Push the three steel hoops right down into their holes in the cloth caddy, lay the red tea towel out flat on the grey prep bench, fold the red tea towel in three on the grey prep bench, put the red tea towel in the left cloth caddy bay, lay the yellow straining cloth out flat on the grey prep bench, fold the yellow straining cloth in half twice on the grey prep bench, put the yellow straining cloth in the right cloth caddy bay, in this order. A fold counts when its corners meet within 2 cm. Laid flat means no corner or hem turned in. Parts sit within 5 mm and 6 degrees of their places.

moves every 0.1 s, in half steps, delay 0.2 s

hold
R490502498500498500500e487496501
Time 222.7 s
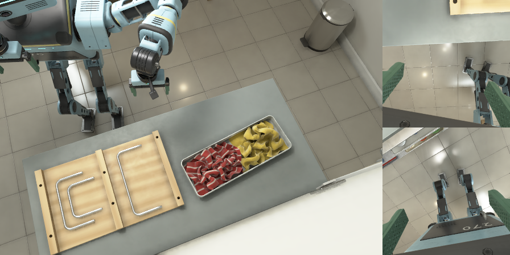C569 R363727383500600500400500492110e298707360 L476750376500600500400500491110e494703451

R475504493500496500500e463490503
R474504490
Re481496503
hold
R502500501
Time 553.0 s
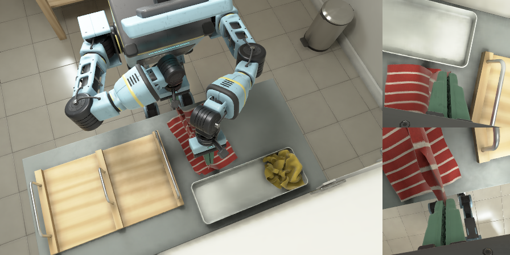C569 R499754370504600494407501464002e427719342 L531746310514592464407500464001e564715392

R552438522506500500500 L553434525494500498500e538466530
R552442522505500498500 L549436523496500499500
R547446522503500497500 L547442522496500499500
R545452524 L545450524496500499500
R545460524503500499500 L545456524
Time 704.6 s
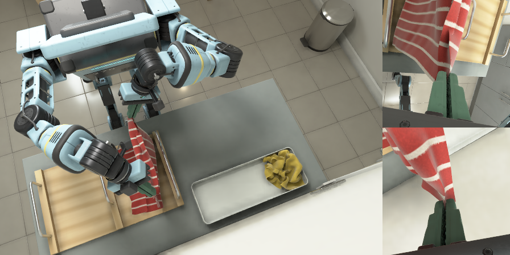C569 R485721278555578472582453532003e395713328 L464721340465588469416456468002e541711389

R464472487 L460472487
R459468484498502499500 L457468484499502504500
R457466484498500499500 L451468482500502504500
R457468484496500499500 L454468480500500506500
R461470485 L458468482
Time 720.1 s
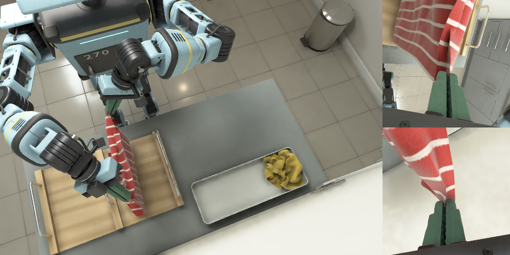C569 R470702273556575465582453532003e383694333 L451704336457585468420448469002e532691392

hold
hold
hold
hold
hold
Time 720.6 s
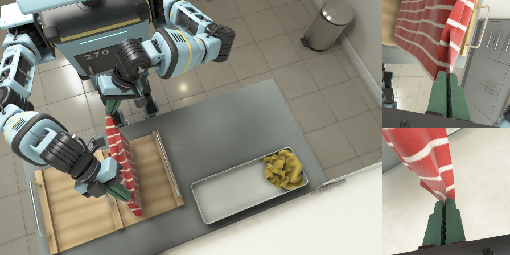C569 R470702273556575465582453532003e383694333 L451704336457585469420448469002e532691392

hold
hold
hold
hold
hold
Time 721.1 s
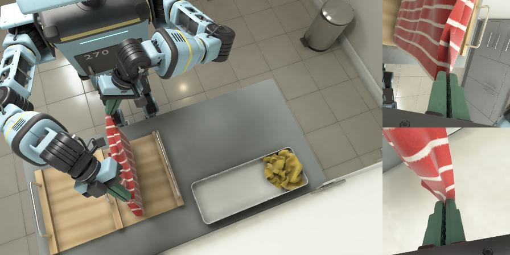C569 R470702273556575465582453532003e383694333 L451704336457585469420448469002e532691392

hold
hold
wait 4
R496494499 L496492500
R493486497 L490484498
R489476494499502497500 L484476496e484478498
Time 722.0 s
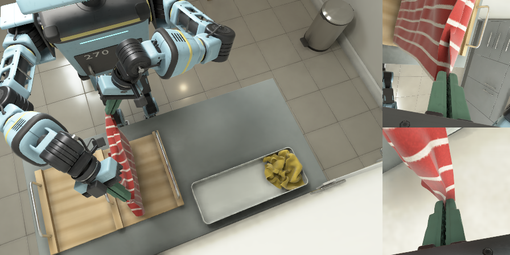C569 R470702273556575465582453532003e383694333 L451704336457585469420448469002e532691392

R488472493497502497500 L481472495
R486466492494502498500 L478466492
R484458492494504498500 L474460490
R482456491494504498500 L472458489
R481456493494502498500 L470458489
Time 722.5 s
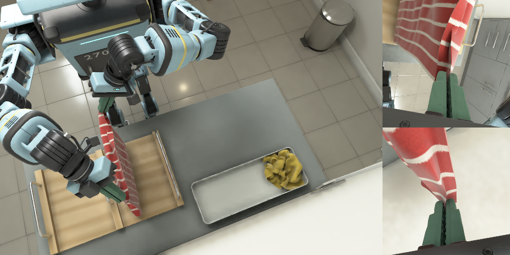C569 R467695271557573462582453532003e382691334 L446697334457585469420448469002e526686390

R479458492496502499500 L470460489
R478458492496504499500 L469460491
R477460493496502499500 L471460491
R477460493496502499500 L474462490
R477466493496502499500 L476466489
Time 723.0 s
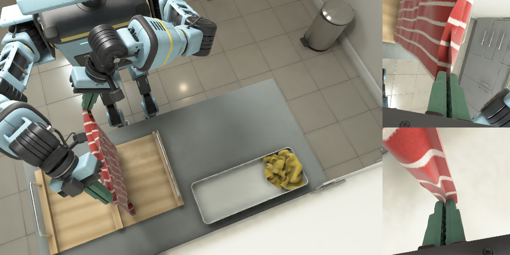C569 R462684269557570458582453532003e381685336 L438686331457585469420448469002e515679388

R479470492494502498500 L478472492
R481478493 L483480494
R485484494498502499500 L489486496
R493490497498502499500 L493490495
R496494499 L497494497
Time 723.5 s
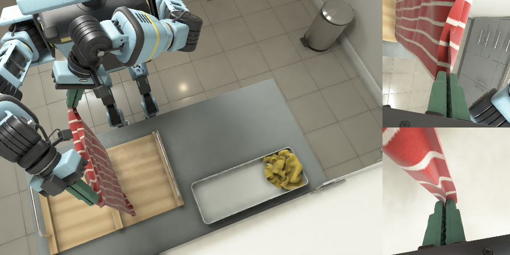C569 R456675267557568454582453533003e380681337 L432678329457585469420448469002e504674388

R496498499 L496496499
R494498498
hold
hold
hold
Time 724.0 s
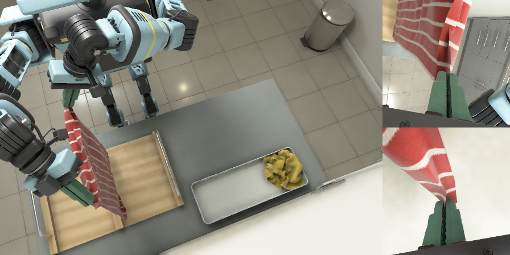C569 R454673267557568453582453532003e379681338 L431676328457585469420448469002e502673388

hold
hold
hold
hold
hold
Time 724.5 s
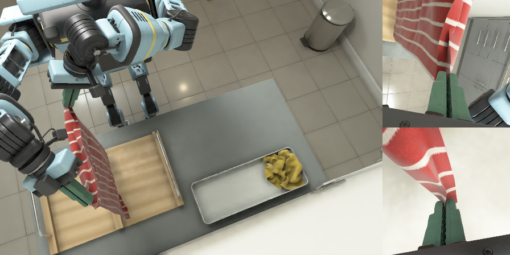C569 R454673267557568453582453532003e379681338 L431676328457585468420448469002e502673388

hold
hold
hold
hold
hold
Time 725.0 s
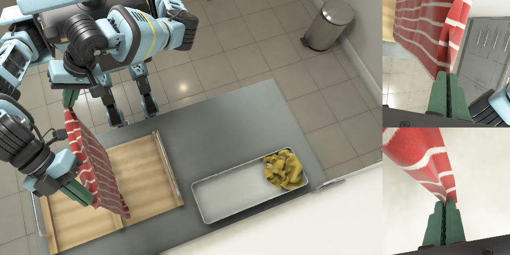C569 R454673267557568453582453532003e379681338 L431676328457585468420448469002e502673388

hold
hold
R498502499
R498504499 L500504500
R496506499 L498508499
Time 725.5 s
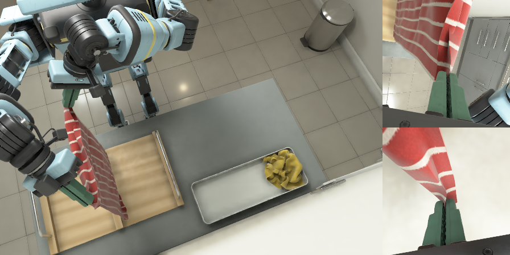C569 R454673267557568453582453532003e379681338 L431676328457585468420448469002e502673388

R496508499 L498508499
R496510499502500501500 L498508499
R496512499502498501500 L501510498
R502512501502498501500 L506512500
R507512503 L507512503e518502504
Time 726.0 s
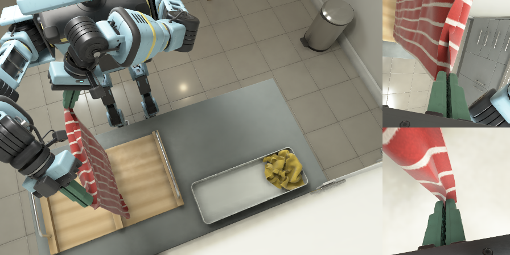C569 R453675266557568453582453532003e377682337 L431677328457585469420448469002e503674387

R512512507502498501500 L509512505
R514512508 L511512506
R517516506504500501500 L511516504
R517514506 L513512505
R519514507 L517514506
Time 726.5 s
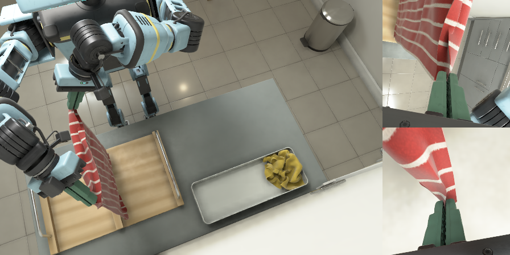C569 R455678267557569456582453533003e377683336 L432681329457585468420448469002e507675388

R517518506500498500500 L517518506
R519518507502498501500 L518520509
R521520506 L520520510
R523520507502498501500 L522520508
R523522507504498501500 L523522507
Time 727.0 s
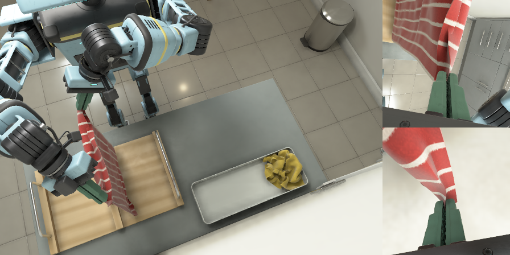C569 R460683269557570457582453532003e379685336 L437685331457585468420448469002e513678388

R523524507504498501500 L521524506
R522526508504498501500 L523526507
R521526508504498501500 L522526510
R521522508504498501500 L522524510
R519520507504498501500 L518520509
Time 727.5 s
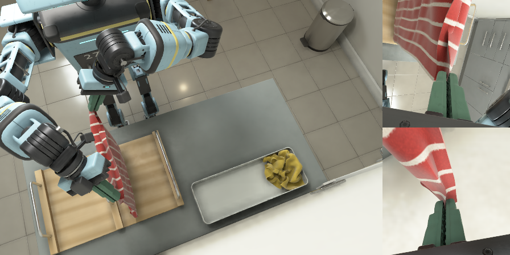C569 R466689271557572460582453532003e383688335 L443692333457585468420448469002e521683389

R515518506504498501500 L514518508
R511516506 L513514505
R509510505 L509510504
R504504501 L506504502
hold
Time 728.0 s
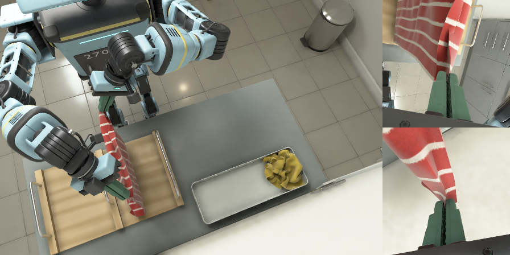C569 R471695273556574463582453532003e385690335 L448697335457585468420448469002e527687391

L500500500
hold
hold
hold
hold
